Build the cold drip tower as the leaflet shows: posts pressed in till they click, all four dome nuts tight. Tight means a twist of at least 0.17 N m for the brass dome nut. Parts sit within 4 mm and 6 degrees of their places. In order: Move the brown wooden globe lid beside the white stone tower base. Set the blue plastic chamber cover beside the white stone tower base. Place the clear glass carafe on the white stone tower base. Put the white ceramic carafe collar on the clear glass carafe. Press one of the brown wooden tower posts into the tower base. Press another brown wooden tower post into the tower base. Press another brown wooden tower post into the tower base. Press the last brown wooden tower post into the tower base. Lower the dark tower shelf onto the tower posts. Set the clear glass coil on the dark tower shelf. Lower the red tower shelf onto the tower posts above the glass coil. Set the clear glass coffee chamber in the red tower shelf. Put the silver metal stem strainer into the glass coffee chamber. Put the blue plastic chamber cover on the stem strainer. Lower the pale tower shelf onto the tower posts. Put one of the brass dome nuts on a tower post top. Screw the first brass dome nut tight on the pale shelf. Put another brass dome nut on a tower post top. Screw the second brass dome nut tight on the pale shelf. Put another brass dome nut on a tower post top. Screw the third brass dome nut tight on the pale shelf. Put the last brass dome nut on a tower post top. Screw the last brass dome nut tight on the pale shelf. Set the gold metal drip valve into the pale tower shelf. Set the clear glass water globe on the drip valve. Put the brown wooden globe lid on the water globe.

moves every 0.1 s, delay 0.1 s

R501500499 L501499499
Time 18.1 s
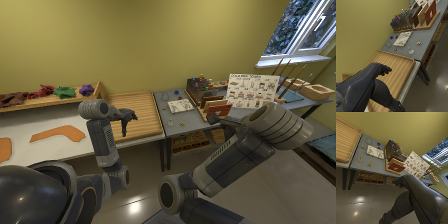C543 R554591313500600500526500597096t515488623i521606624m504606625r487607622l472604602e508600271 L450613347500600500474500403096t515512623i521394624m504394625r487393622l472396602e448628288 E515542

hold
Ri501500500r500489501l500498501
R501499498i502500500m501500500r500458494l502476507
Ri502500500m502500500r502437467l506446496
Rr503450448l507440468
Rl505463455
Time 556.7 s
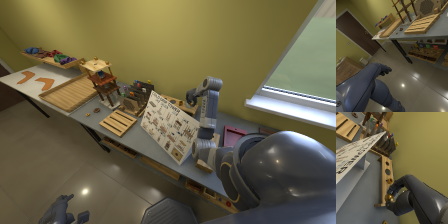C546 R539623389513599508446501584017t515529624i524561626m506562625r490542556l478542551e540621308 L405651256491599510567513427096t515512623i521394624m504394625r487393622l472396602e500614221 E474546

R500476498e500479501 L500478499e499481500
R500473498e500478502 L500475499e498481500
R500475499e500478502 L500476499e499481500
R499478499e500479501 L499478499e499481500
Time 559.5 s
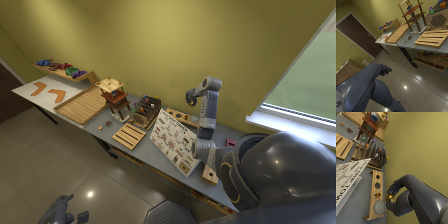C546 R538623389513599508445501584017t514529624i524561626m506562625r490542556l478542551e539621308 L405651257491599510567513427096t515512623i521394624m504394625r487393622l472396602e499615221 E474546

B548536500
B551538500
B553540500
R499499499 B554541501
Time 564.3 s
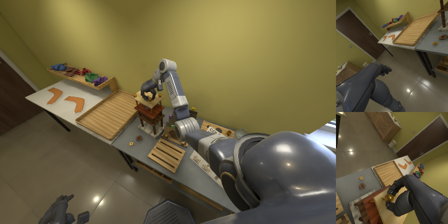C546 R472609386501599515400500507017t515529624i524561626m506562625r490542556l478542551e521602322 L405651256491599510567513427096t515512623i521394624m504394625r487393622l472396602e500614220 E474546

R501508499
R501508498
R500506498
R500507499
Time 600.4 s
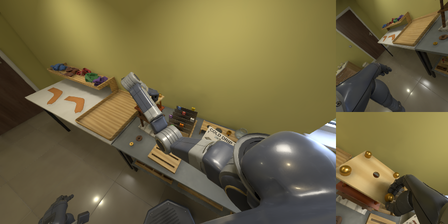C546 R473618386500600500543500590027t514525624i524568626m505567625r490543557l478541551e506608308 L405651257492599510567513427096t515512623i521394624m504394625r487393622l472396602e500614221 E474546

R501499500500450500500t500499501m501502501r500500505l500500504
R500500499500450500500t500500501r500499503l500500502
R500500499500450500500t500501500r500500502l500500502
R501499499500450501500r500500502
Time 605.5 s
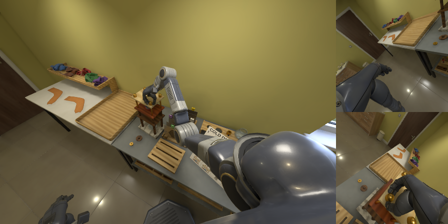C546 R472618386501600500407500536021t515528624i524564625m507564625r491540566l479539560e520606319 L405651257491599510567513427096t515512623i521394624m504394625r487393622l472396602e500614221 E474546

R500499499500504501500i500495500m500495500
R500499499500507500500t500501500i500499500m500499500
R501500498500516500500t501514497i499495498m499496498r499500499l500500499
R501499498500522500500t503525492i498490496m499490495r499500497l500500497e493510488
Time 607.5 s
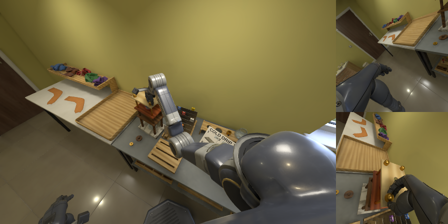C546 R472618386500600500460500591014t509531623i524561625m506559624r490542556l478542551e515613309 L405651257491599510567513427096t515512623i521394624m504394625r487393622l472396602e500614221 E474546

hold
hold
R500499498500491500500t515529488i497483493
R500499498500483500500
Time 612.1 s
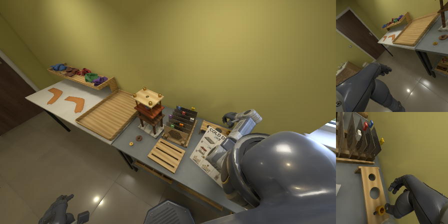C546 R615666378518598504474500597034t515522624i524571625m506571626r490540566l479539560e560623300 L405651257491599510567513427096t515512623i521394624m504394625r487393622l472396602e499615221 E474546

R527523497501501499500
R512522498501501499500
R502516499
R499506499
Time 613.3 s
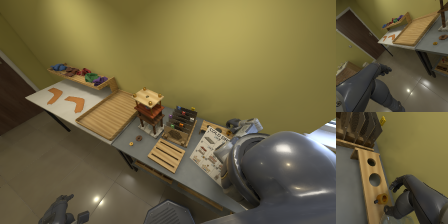C546 R623683378519598505475500597046t515517624i523578626m506577626r490540566l479539560e566620302 L405651257491599510567513427096t515512623i521394624m504394625r487393622l472396602e499615221 E474546

R500515498
R500510498
R499508499
R499504499
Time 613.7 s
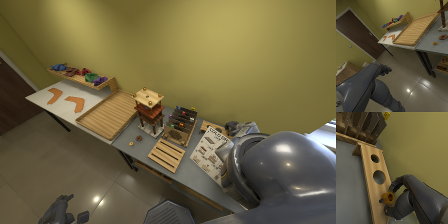C546 R623689378519598505476500597046t515516624i523578626m506577626r490540566l479539560e567619302 L405651257491599510567513427096t515512623i521394624m504394625r487393622l472396602e499615221 E474546

R499501499
hold
hold
Rt500505500i500496500m500495500
Ri500495500
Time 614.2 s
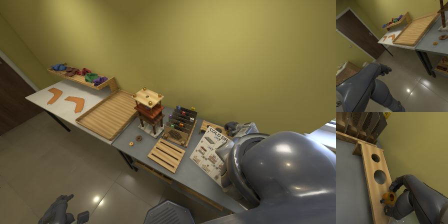C546 R623690378519598505476500597045t515517624i523577626m506576626r490540566l479539560e568619302 L405651257491599510567513427096t515512623i521394624m504394625r487393622l472396602e499615221 E474546

Rt500505500i500495500m500494500
Rt500504500i500494500m500494500
Rt500504500i500495500m500494500
Rt500504500i500494500m500494500
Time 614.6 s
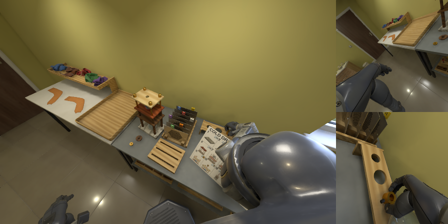C546 R623690378519598505476500597031t515523624i523569626m506568626r490540566l479539560e567619302 L405651257491599510567513427096t515512623i521394624m504394625r487393622l472396602e499615221 E474546

Rt500504500i500494500m500494500
Rt500501499i500499499m500498499
Rt501508498i500497499m500497498r500500499l500500499
Rt502515496i499495498m500494497r500500497l501500497
Rt502519496i499492498m500492497
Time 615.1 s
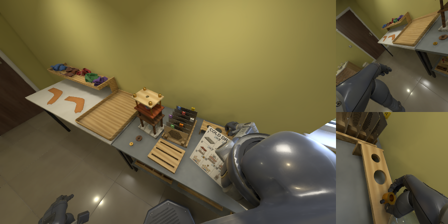C546 R623690378519598505476500597028t515524624i524567625m506566625r490540566l478539559e568619302 L405651257491599510567513427096t515512623i521394624m504394625r487393622l472396602e499615221 E474546

Rt501517496r500500497l501501497
Rm500491497r500500497l501501497
hold
Rr500500497l500500498
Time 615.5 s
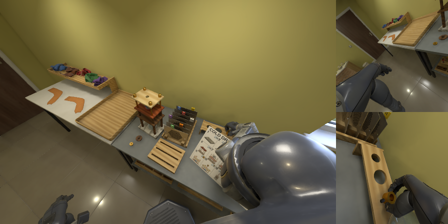C546 R623690378519598505476500597026t515525624i524567625m506566625r490540561l479540555e567619302 L405651257491599510567513427096t515512623i521394624m504394625r487393622l472396602e499615221 E474546

hold
Rr500501497l500500498
R500490499
R499475499
R492461500r500501498l500501499
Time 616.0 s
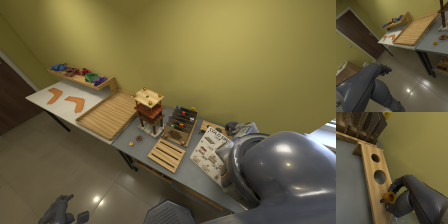C546 R623687378519598505476500597026t515525624i524567625m506566625r490541558l479540552e566620301 L405651257491599510567513427096t515512623i521394624m504394625r487393622l472396602e499615221 E474546

R480453502
R467452504
R454458507500501500500r499502499l500501499
R447463509500502500500
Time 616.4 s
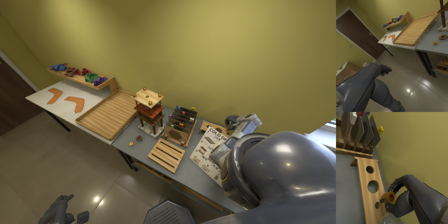C546 R613667380520598505476500597026t515525624i524567625m506566625r490542556l478541551e556625299 L405651257491599510567513427096t515512623i521394624m504394625r487393622l472396602e499615221 E474546

R445465509
R446465509500501501500
R446465509500502501500
R446465508e482499505
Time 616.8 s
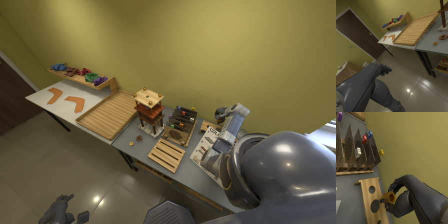C546 R589652384520598505478499598026t515525624i524567625m506566625r490543556l478542551e548627296 L405651257491599510567513427096t515512623i521394624m504394625r487393622l472396602e500614221 E474546

R446464508499501500500
R446464509
R446465509500501500500
R446465509500502500500
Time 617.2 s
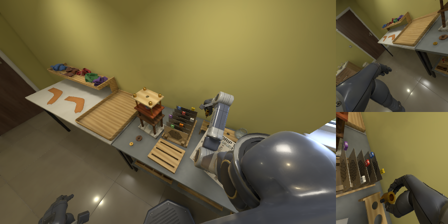C546 R565637389520598504480500598026t515525624i524567625m506566625r490543556l478542551e541626300 L405651257491599510567513427096t515512623i521394624m504394625r487393622l472396602e500614221 E474546

R446464508
R446464508500501500500
R446465508500501501500
R446465508500501501500
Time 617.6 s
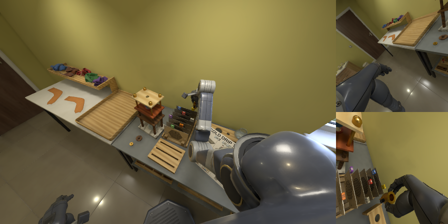C546 R541622393520598503483500598026t515525624i524567625m506566625r490543556l478542551e533619309 L405651257491599510567513427096t515512623i521394624m504394625r487393622l472396602e500614221 E474546

R446465509500501500500
R446465509500502500500
R446464508
R446464507500501500500
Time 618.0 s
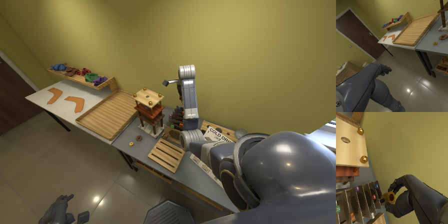C546 R517607397520598502485501599026t515525624i524567625m506566625r490543556l478542551e523608318 L405651257491599510567513427096t515512623i521394624m504394625r487393622l472396602e500614220 E474546

R446465508501501500500
R445467508501501500500
R443470509500501500500
R442479509
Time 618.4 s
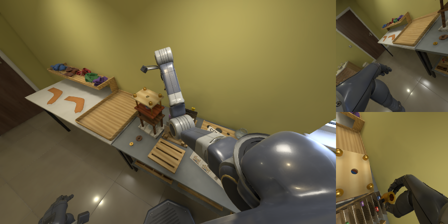C546 R492592401520598502487501599026t515525624i524567625m506566625r490543556l478542551e510590324 L405651256491599510567513427096t515512623i521394624m504394625r487393622l472396602e500614220 E474546

R442492508501501500500
R449507507501502501500
R460522506501501501500
R475529504
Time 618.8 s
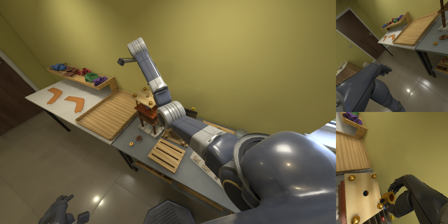C546 R469591405520598501489501599026t515525624i524567625m506566625r490543556l478542551e501578323 L406651256491599510567513427096t515512623i521394624m504394625r487393622l472396602e501614220 E474546

R490527501
R498519500
R501509499
hold
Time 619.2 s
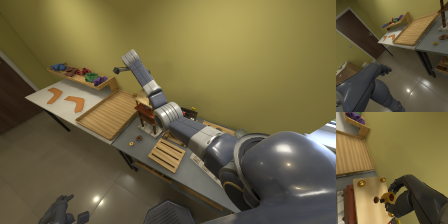C546 R463601406520598502489500599026t515525624i524567625m506566625r490543556l478542551e501581322 L406651256491599510567513427096t515512623i521394624m504394625r487393622l472396602e501614220 E474546

hold
hold
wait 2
R502499499
hold
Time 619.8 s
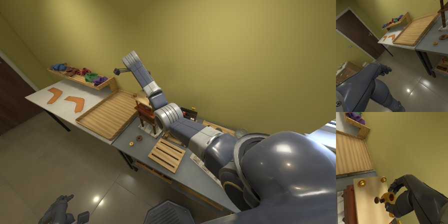C546 R464602406520598502489500599026t515525624i524567625m506566625r490543556l478542551e501582322 L406651256491599510567513427096t515512623i521394624m504394625r487393622l472396602e501614220 E474546

hold
hold
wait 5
R502502498500500501500
R502507497500500502500
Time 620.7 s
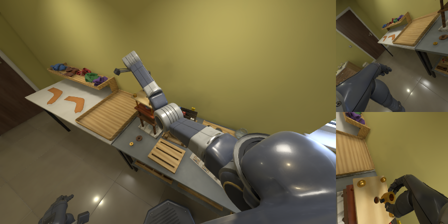C546 R464602406519598502489500599026t515525624i524567625m506566625r490543556l478542551e501582322 L406651256491599510567513427096t515512623i521394624m504394625r487393622l472396602e501614220 E474546

R501513497
R501517498501500501500
R501516499
R501512499
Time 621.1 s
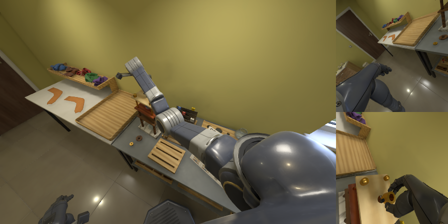C546 R464609406517598503489499599026t515525624i524567625m506566625r490543556l478542551e503588320 L405651256491599510567513427096t515512623i521394624m504394625r487393622l472396602e500614220 E474546

R500507498
R500505498
R500503499500500500500
R501502499
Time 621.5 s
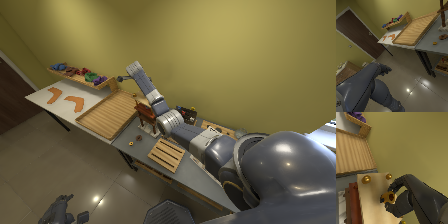C546 R464613406517598503489499599026t515525624i524567625m506566625r490543556l478542551e503589320 L405651256491599510567513427096t515512623i521394624m504394625r487393622l472396602e500614220 E474546

hold
hold
R500499498
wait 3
R501502499
R501506499
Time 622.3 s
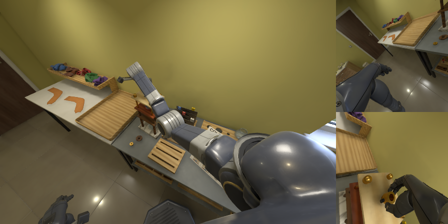C546 R464613406517598503489499599026t515525624i524567625m506566625r490543556l478542551e503590320 L406651256491599510567513427096t515512623i521394624m504394625r487393622l472396602e501614220 E474546

R501506498
R501504498
Rt500516496i498491498
hold
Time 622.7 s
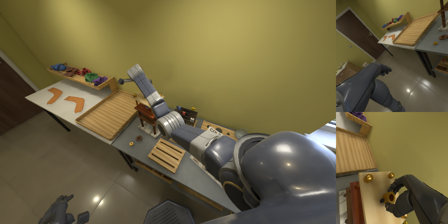C546 R464616406517598502489499599025t515526624i524566625m506565625r490543556l478542551e503591319 L405651256491599510567513427096t515512623i521394624m504394625r487393622l472396602e500614220 E474546

hold
R500500499t500509498i499495499m500495498
Rt500501500i501500500m500499500
Rt500499500i500502500m500501500
Rt500498500i500503500m500502500
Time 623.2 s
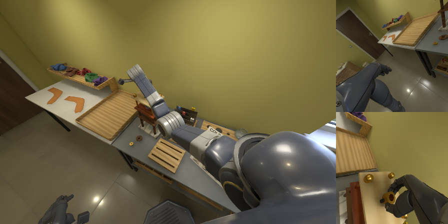C546 R464616406517598503489499599028t515524624i524567626m506567626r490543556l478542551e503591319 L405651256491599510567513427096t515512623i521394624m504394625r487393622l472396602e500614221 E474546

Rt500497500i500504500m500503500
Rt500493500i500508500m500510500r500499502l500499501
Rt500485500i500515500m500517500r501496504l500498505
Rt500485500i500515500m500517499r500499505l500499504
